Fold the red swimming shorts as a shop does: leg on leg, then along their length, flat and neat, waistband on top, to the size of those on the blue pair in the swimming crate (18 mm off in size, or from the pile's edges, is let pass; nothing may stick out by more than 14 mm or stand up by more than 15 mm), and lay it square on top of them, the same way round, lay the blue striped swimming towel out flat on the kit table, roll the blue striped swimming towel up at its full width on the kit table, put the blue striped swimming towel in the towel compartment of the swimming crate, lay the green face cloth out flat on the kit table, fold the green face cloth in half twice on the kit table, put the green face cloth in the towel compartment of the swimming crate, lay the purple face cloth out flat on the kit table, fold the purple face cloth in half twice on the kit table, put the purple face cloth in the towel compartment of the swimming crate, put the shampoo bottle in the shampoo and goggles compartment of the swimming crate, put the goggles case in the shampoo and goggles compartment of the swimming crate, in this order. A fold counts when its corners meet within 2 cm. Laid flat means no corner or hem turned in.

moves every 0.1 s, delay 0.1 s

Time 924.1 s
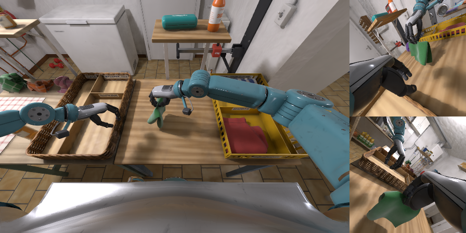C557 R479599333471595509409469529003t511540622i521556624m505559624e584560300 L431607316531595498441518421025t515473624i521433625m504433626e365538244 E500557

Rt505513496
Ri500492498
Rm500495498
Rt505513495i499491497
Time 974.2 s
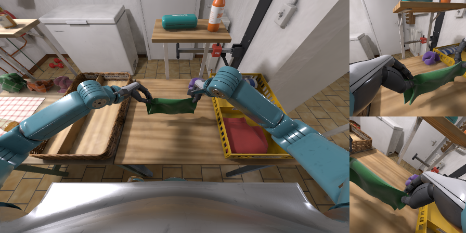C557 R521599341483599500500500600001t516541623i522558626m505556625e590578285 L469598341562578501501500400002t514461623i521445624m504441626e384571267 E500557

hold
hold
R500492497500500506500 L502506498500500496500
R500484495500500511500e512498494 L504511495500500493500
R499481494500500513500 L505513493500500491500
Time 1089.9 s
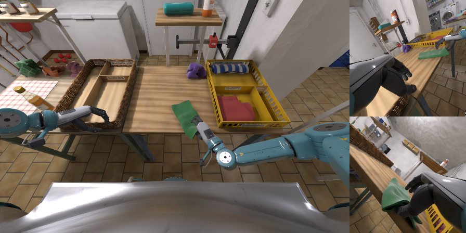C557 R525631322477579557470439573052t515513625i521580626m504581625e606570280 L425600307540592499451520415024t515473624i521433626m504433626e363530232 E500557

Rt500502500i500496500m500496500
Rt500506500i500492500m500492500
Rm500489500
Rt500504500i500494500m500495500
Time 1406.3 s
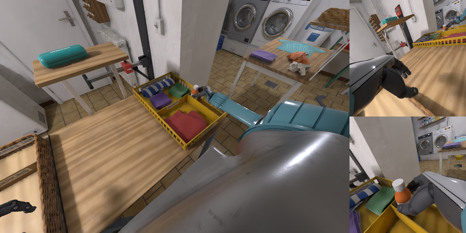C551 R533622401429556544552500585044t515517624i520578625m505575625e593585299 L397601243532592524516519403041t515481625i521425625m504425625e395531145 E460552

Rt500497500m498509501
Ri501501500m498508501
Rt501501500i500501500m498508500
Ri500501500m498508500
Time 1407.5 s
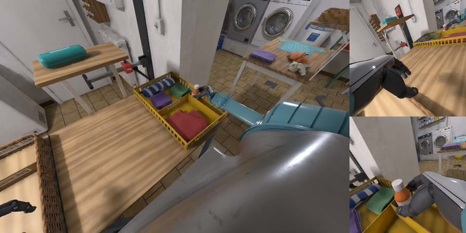C551 R535620400430556544553500585057t515512624i521581625m503587625e594583298 L397601243532592524516519403041t515481625i521425625m504425625e395531144 E460552

R512488493t500496500i500504500m501500500
R515486491m501498500e516485492
R517484491t500496500i500503500m501499500e517483491
R516482490t500497500i500503500e517483491
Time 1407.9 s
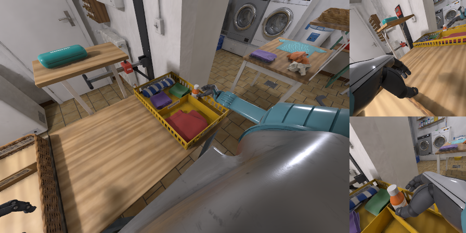C551 R541615396430556544553500585062t515509624i521585625m504587625e600579295 L397601243532592524516519403041t515481625i521425625m504425625e395531145 E460552

R513481489t500497500m500501500e516483490
R509476488t500497500i500503500m500502500e515482490
R506471487m500502500e515481490
R504472487t500497500i500503500m500503500e512483492
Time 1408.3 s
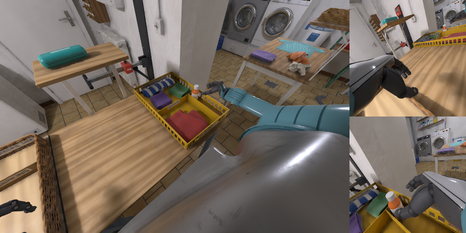C551 R546606392429556543553500585068t515505624i521588625m504588625e607572291 L397601243532592524516519403041t515481625i521425625m504425625e395531145 E460552

R502477490e509487494
R501487495e505492497
R500496499
hold
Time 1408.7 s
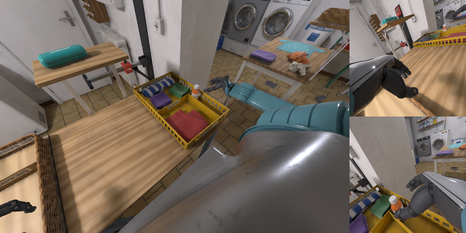C551 R547598388429556543553500585072t515503624i521591625m504590625e611566288 L397601243532592524516519403041t515481625i521425625m504425625e395531145 E460552

R500500500
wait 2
R489487495500496498500t500497500i500503500m500503500
R478474490499492496500
R472468488499490495500t500495500i500505500m500505500
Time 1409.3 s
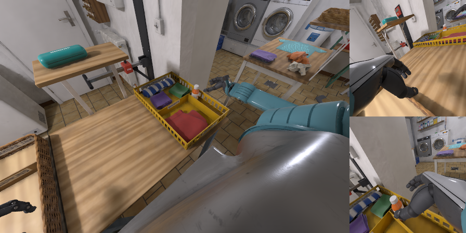C551 R545596387429557542551500586074t515502624i521591625m504591625e612564289 L397601243532592524516519403041t515481625i521425625m504425625e395531144 E460552

R471468488499490495500t500497500i500502500m500503500e502485514
R472468487499490495500t500495500i500504500m500505500e499490514
R474470488499491496500t500497500i500503500e497494514
R483482492499494498500e498497509
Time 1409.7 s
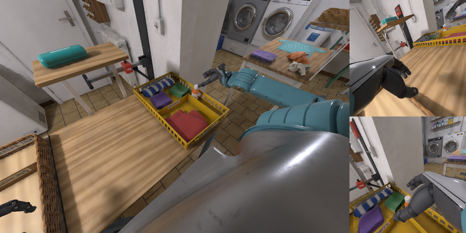C551 R533582382428562531538498592084t515497624i521596625m504596625e613557295 L397601243532592524516519403041t515481625i521425625m504425625e395531145 E460552

hold
R500499500
hold
R500500500
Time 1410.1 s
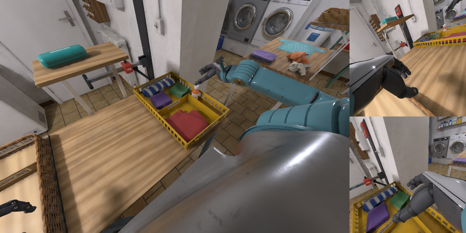C551 R529577379428564527533498594088t515495624i521598625m504599625e612556297 L397601243532592524516519403041t515481625i521425625m504425625e395531144 E460552

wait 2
R500500501
R499500502e498504501
R498501503499500500500e496507503
R497501503499500501500e495509503
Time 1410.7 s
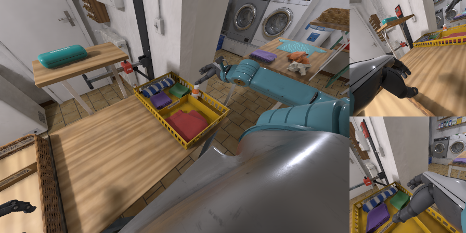C551 R529577380428564527533498594088t515495624i521598625m504599625e612557298 L397601243532592524516519403041t515481625i521425625m504425625e395531145 E460552

R496501504499500501500e495510503
R495501504499500501500e493511505
R493501504498500502500e492513506
R490500505498499502500e490514508
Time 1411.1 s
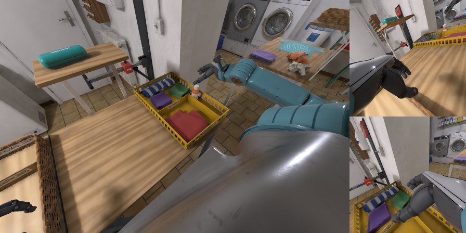C551 R527578381427564526533500594088t515495624i521598625m504599625e609561299 L397601243532592524516519403041t515481625i521425625m504425625e395531145 E460552

R488499506498498502500e488515509
R485499505498497502500e485516511
R482498505498496502500e484516512
R479496504498495502500e482515514
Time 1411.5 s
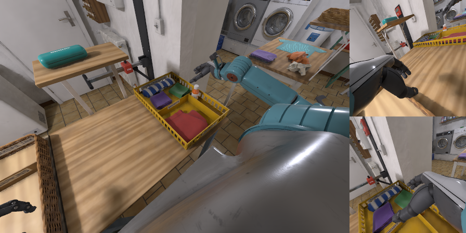C551 R522578383425562522530504595088t515495624i521598625m504599625e604567303 L397601243532592524516519403041t515481625i521425625m504425625e395531145 E460552

R476494504498494502500e480514516
R473492503498493502500e478513518
R470490502499492502500e476511520
R467487500500491501500e475508521
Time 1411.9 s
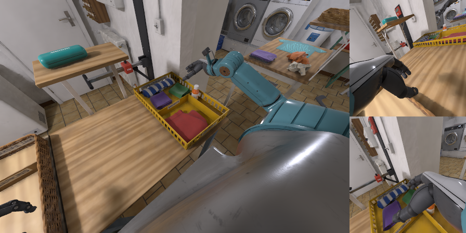C551 R512575385421560513522507597088t515495624i521598625m504599625e596573310 L397601243532592524516519403041t515481625i521425625m504425625e395531145 E460552

R465483499500490500500e473505523
R464480497501488500500e471502524
R463478496502487500500e471500524
R463475494503487499500e471496524
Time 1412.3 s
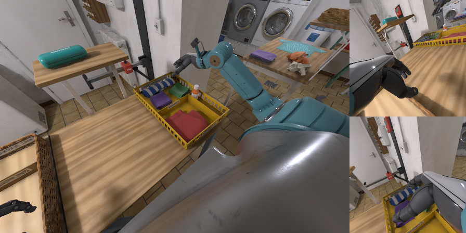C551 R497569384420560501507508599088t515495624i521598625m504599625e584575320 L397601243532592524516519403041t515481625i521425625m504425625e395531145 E460552

R464472492504486499500e471492524
R466469490505486498500e472488523
R468468488506486497500e472485522
R470467487507486497500e473482521
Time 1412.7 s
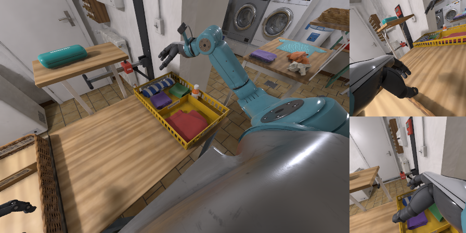C551 R482557380422562488487502599088t515495624i521598625m504599625e572572330 L397601243532592524516519403041t515481625i521425625m504425625e395531145 E460552

R472468486507487496500e475480520
R475468486508488496500e477478518
R479468486508488496500e479478515
R482469485508488495500e481476513
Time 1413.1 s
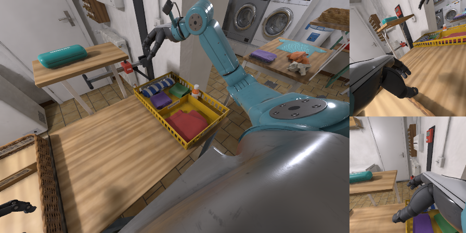C551 R469542373430569481466492594088t515495624i521598625m504599625e559561340 L397601243532592524516519403041t515481625i521425625m504425625e395531145 E460552

R484471485508490495500e483475512
R487473486508491496500e486476510
R490475487508492496500e487477508
R492477488508493496500e489478506
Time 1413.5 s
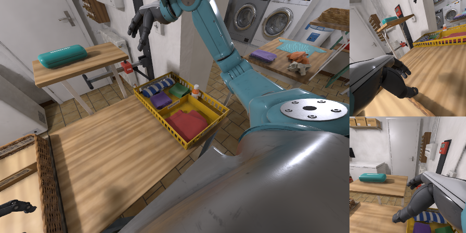C551 R464532367438576479453485587088t515495624i521598625m504599625e553553343 L397601243532592524516519403041t515481625i521425625m504425625e395531145 E460552

R493480489507494496500e491480505
R495483491506495496500e492482504
R497486493505496497500e494485503
R498488494504497498500e496488502
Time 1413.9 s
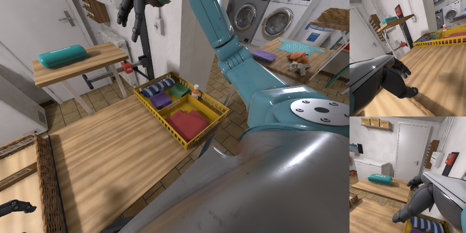C551 R461523363445581482444480580088t515495624i521598625m504599625e549545346 L397601243532592524516519403041t515481625i521425625m504425625e395531145 E460552

R499492495503497498500e497492501
R499495497e498496500
Re499498500
hold
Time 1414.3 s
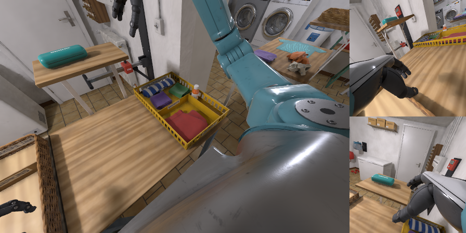C551 R460520361448584484440478577088t515495624i521598625m504599625e548541346 L397601243532592524516519403041t515481625i521425625m504425625e395531145 E460552

hold
hold
E503498
E521486
R500500500 E550467
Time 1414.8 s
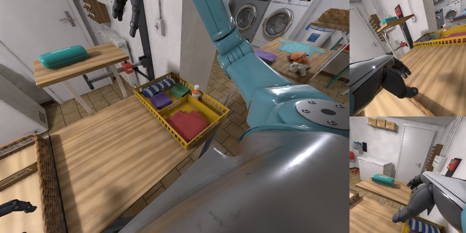C551 R461520361447584484441478578088t515495624i521598625m504599625e549541346 L397601243532592523515519403041t515481625i521425625m504425625e394531145 E460551

E578448
E589440
E578448
E550467
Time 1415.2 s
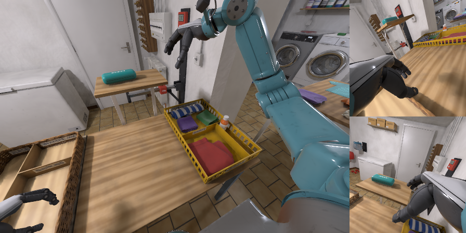C539 R503524363445584501468478592088t515495624i521598625m504599625e581545321 L406606271538592512484519403041t515481625i521425625m504425625e373535179 E478539

hold
hold
hold
hold
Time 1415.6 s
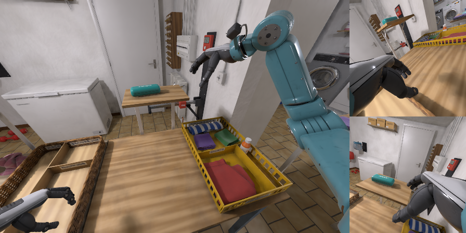C534 R520526360446584508480478595088t515495624i521598625m504599625e592547309 L412607281539592508472519406041t515481625i521425625m504425625e368537194 E486534

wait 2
R490500508500498500500t500499500i500501500
R480501515501497499500m500501500
R475501519501496499500
R476501519501496500500t500499500i500501500m500501500
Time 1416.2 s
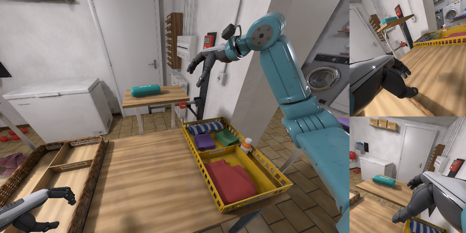C534 R515526364446584507477477595090t515494624i521599625m504599625e586546312 L412607281539592508472519406041t515481625i521425625m504425625e368537194 E486534

R477502519501496500500m500501500
R477503520501496500500i500501500m500501500
R477503521501496500500
R477504521501496500500t500499500i500501500m500501500
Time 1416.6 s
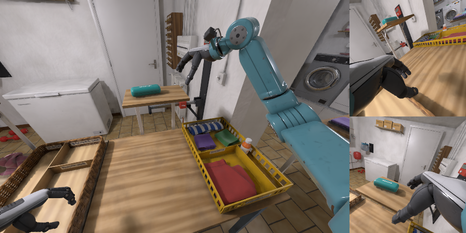C534 R506527371446584504471477593092t515493624i521600625m504600625e579545315 L412607281539592508472519406041t515481625i521425625m504425625e367537194 E486534

R478504520501496500500
R478505521501496500500
R476506524
R474509526
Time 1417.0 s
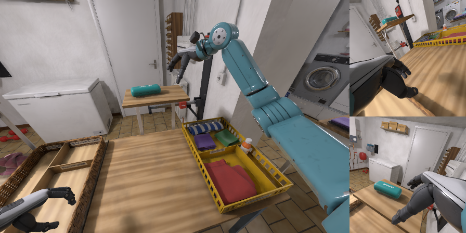C534 R496528380446584501465476591094t515492624i521601625m504601625e568542317 L412607281539592508472519406041t515481625i521425625m504425625e368537194 E486534

R474511527
R475513527
R480511522
R486508515
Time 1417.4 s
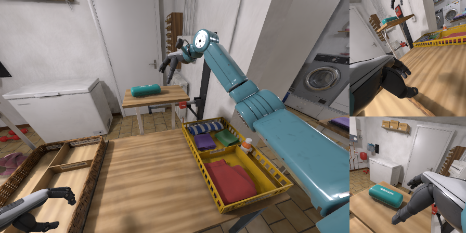C534 R485533391446584501464477590094t515492624i521601625m504601625e555537318 L412607281539592508472519406041t515481625i521425625m504425625e368537194 E486534

R494504508
hold
hold
hold
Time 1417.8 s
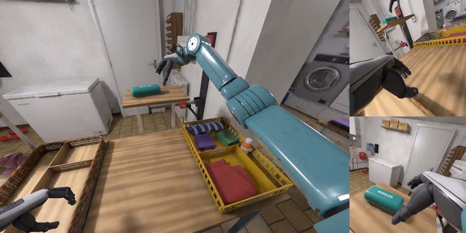C534 R482535395446584501465476590094t515492624i521601625m504601625e549534317 L412607281539592508472519406041t515481625i521425625m504425625e368537194 E486534

hold
hold
R500500500
hold
R500499501
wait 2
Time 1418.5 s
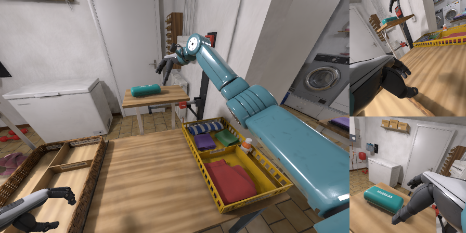C534 R482535395446584502465476591094t515492624i521601625m504601625e549534317 L412607281539592508472519406041t515481625i521425625m504425625e368537194 E486534

hold
R493509502499500499500t500501500i500499500
R486518505498500498500t500505501i500496501m500498500
R484521505497499497500t500502500i500498500
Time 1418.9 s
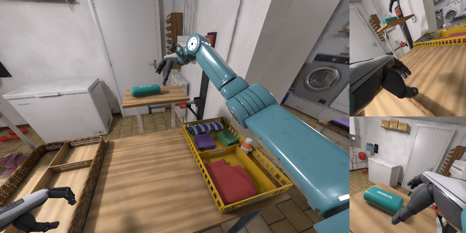C534 R481536396446584501465477591093t515493624i521601625m504601625e548534317 L412607281539592508472519406041t515481625i521425625m504425625e367537194 E486534

R486519504497500498500t500504501i500497501
R489516502t500510501i500493501m500496500
R490516501t500499500i499500500m500499500
R491516500t500503500i500498500m500498500
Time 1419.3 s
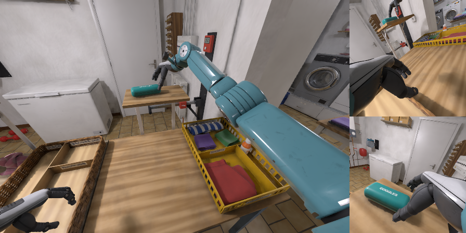C534 R475544397449586498464481591084t515499626i521596626m504598625e540532316 L412607281539592508472519406041t515481625i521425625m504425625e368537194 E486534

R492514500t500496499i500502499
R494510500t500499500i500501500m500498500
R496506500t500507500i500496500m500495500
R498503500t500499500i500500499m500499500
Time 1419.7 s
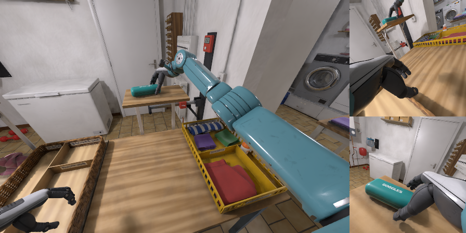C534 R472550397449586498464481591083t515498625i521596626m504596625e538535315 L412607281539592508472519406041t515481625i521425625m504425625e368537194 E486534

R499501500t500506500i500495500m500498500
Rt500495498i500503499m500502500
Rt500497499i500502500m500502500
hold
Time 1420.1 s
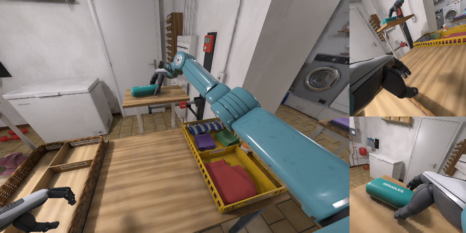C534 R471551397449586498464481591076t515502625i521593626m504594625e538535315 L412607281539592508472519406041t515481625i521425625m504425625e368537194 E486534

hold
R500501499t500503500i500497500m500497500
R500502499t500507500i500493500m500492500
Rt500511500i500489500m500488500
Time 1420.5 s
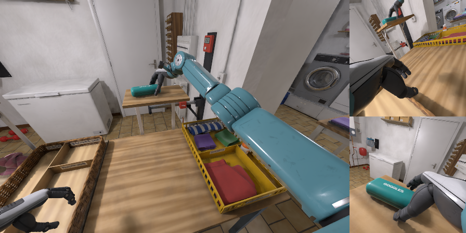C534 R471551397449586498464481591079t515500625i521594626m504594625e538535315 L412607281539592508472519406041t515481625i521425625m504425625e368537194 E486534

Rt500511500i500489500m500488500
Rt500510500i500490500m500495500
Rt500503500i500495500m500495500
Rt500502500i500498500m500499500
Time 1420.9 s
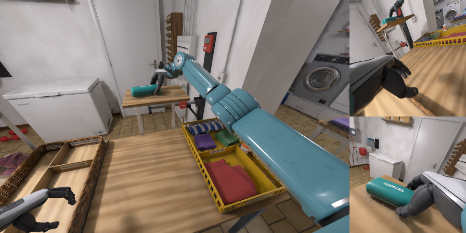C534 R471551397449586498464481591057t515510625i521582626m504581625e538536316 L412607281539592508472519406041t515481625i521425625m504425625e368537194 E486534

Rt501512499i500492499m500496499
Rt501523497i500485498m500493499
Rt501526496i500484498m500492499
Rt502527495i499482497m500490498
Rt502527495i499481497
Rm500490498
